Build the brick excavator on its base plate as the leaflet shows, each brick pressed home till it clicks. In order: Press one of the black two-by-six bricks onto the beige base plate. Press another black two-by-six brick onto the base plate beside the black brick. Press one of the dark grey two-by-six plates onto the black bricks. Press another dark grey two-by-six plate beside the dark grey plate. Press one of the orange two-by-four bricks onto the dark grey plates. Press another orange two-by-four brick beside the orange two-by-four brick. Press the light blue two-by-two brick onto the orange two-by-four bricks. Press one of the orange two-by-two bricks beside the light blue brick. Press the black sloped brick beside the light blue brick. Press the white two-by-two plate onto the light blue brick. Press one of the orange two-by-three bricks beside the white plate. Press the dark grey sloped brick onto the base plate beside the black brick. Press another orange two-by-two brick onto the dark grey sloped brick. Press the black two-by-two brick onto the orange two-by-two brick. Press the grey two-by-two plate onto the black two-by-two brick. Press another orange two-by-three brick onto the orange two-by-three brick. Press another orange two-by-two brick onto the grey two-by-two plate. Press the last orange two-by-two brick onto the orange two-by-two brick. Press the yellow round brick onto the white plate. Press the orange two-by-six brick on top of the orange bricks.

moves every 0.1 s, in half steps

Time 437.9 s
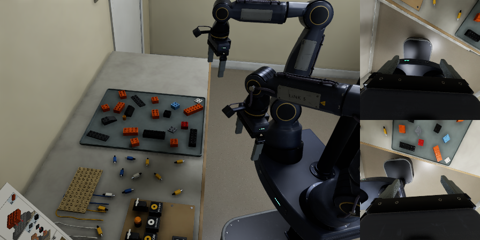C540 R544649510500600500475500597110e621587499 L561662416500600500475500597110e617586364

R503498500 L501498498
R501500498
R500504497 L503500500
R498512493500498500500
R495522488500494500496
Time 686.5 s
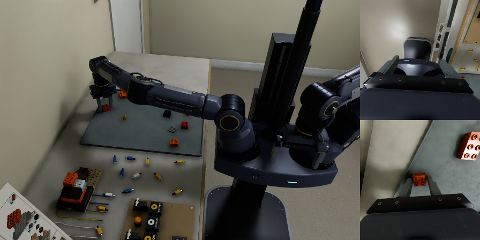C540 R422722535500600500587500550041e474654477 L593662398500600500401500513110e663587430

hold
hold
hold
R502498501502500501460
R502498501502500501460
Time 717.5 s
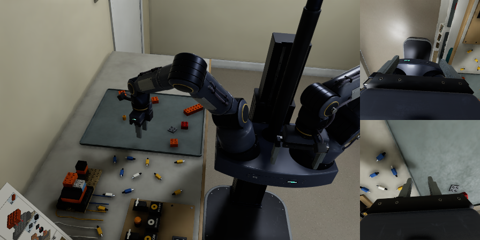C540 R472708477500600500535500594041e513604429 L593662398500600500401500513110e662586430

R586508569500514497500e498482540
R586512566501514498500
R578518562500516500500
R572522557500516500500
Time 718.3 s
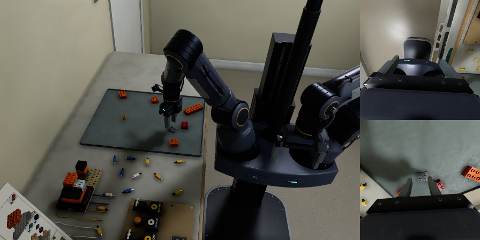C540 R501715501500600500553500585041e510598450 L593662398500600500401500513110e662586430

R511502509
hold
hold
hold
hold
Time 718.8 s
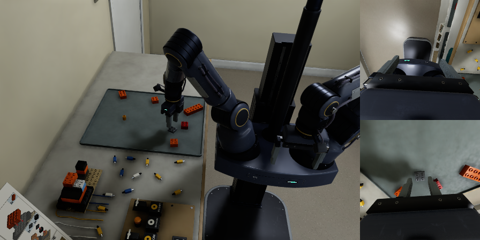C540 R502715502500600500553500585041e509598451 L593662398500600500401500513110e662586430

hold
R502500501
hold
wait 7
R503502500
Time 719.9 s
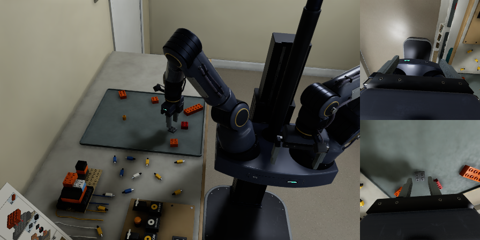C540 R502716502500600500553500585041e509598451 L593662398500600500401500513110e662586430

R503506500
R504510498
R504516498
R503522500
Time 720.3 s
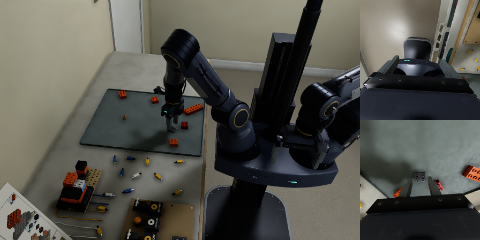C540 R503718502500600500553500585041e507599452 L593662398500600500401500513110e662586430

R503524500
R503522500
R503518500
R503512500
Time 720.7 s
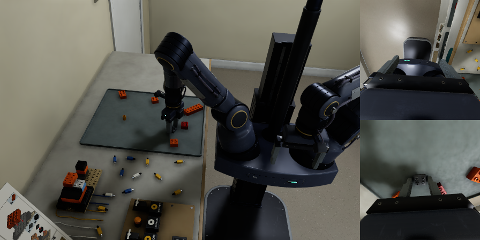C540 R503723501500600500553500585041e503603454 L593662398500600500401500513110e662586430

R503506500
hold
hold
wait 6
R500500503501502498460
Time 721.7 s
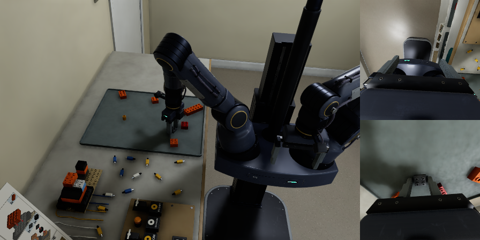C540 R503724501500600500553500585041e502603454 L593662398500600500401500513110e662586430

R499500502501502498460
R500498500500500500460
R502498501499500502462
hold
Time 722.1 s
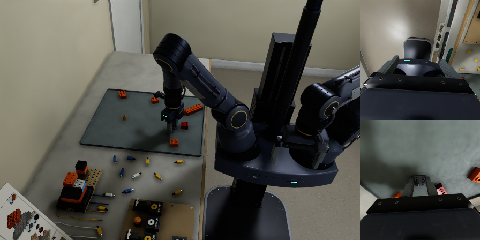C540 R503724501501600500554500584031e502604454 L593662398500600500401500513110e662586430

hold
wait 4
R502492501
R503482503
R502466501
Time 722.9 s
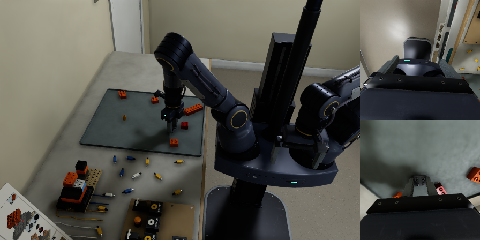C540 R503722502501600500554500584031e503602454 L593662398500600500401500513110e662586430

R497456497500498500500
R480454483e546476466
R461460468500496500500
R441470452500492500500
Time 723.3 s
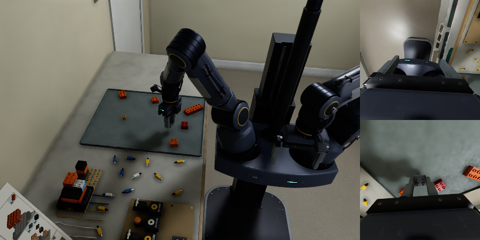C540 R500714499500600500553500585031e512598447 L593662398500600500401500513110e662586430

R429480441500488500500
R426484436500484500500
R425482433500484500500
R429482436499484502500e505518450
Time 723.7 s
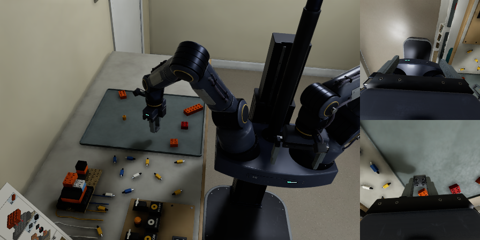C540 R483710485501600501543499590031e514601434 L593662398500600500401500513110e662586430

R426482436499484502500
R422482438499484502500
R422484441499484502500
R423484439499484502500
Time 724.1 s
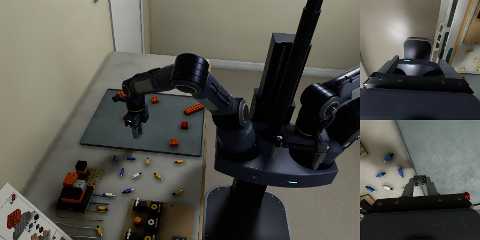C540 R466706471501600501532499595031e514605426 L593662398500600500401500513110e662586430

R426484439500484500500
R423482439500484500500e482530478
R423482442499486502500
R425488440499486502500
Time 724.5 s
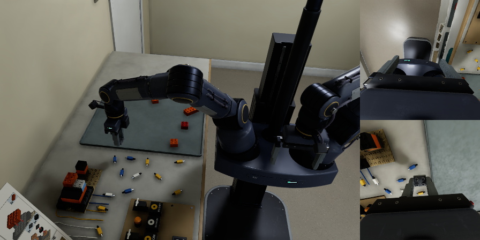C540 R451703460501600501522499597031e510611421 L593662398500600500401500513110e662586430

R424492438499484502500
R425498440499488502500e465544486
R425502443499492502500
R430504447499494502500
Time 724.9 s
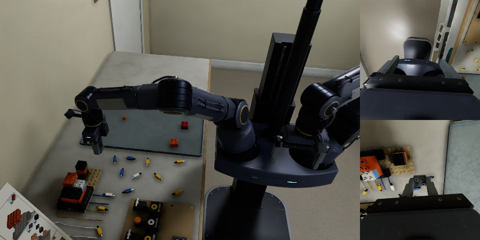C540 R433702445501600501513499599031e503620419 L593662398500600500401500513110e662586430

R437502451
R449502458
R460504467
R478506482
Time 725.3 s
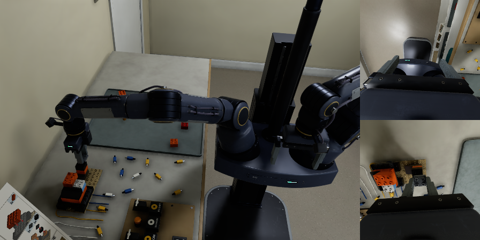C540 R421704435501600501511499599031e496628419 L593662398500600500401500513110e662586430

R492506494
R498504499
R500502500
hold
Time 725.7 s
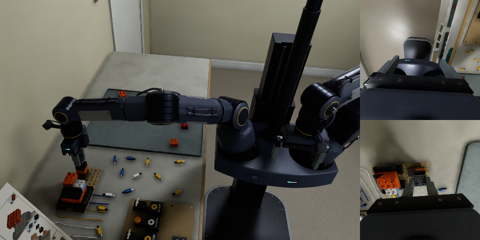C540 R420705434500600501511499599031e495630420 L593662398500600500401500513110e662586430

hold
R503498503
hold
hold
hold
hold
R502496501
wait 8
R503500503
R503502503
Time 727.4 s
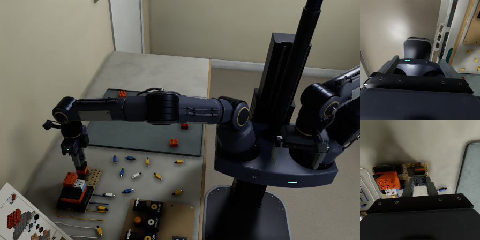C540 R420705434500600501511499599031e495630419 L593662398500600500401500513110e662586430

R503504503
R502504504
R502504504
R502504501
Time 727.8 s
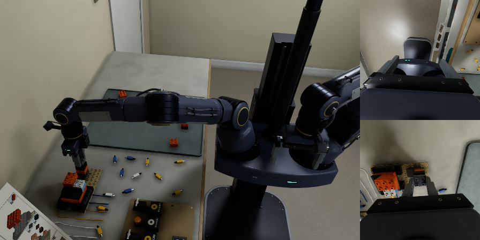C540 R420707435500600501511499599031e495630419 L593662398500600500401500513110e662586430

R502504501501500498500
R502504501
hold
hold
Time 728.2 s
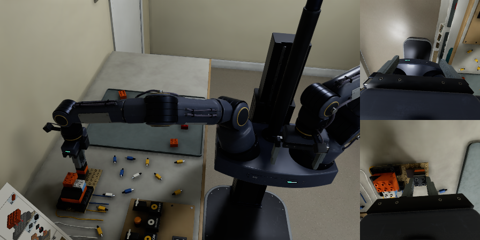C540 R419708434501600501511499599031e494631419 L593662398500600500401500513110e662586430

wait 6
R503500503
R503506503
R502512501
R502514501
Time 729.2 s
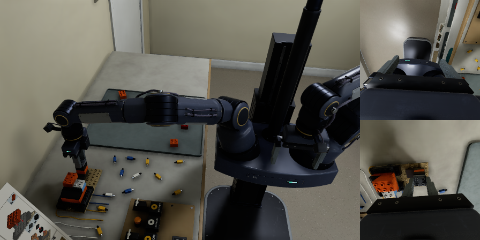C540 R420708435501600501511499599031e494631419 L593662398500600500401500513110e662586430

R502516501
hold
R502518501
hold
hold
hold
R502516501
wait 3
R502514501
R502508501
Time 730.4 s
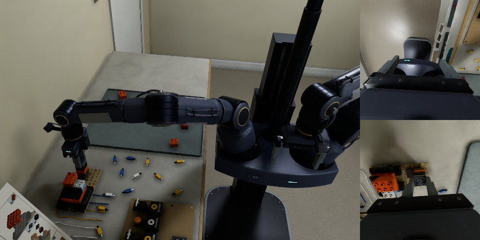C540 R420708435501600501511499599031e494631420 L593662398500600500401500513110e662586430

R502506501
R502502501
R500502500
hold
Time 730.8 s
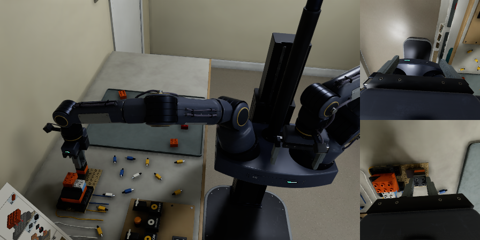C540 R419708435501600501511499599031e494632420 L593662398500600500401500513110e662586430

R503498500
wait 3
R502502501
R502508501
R502512501
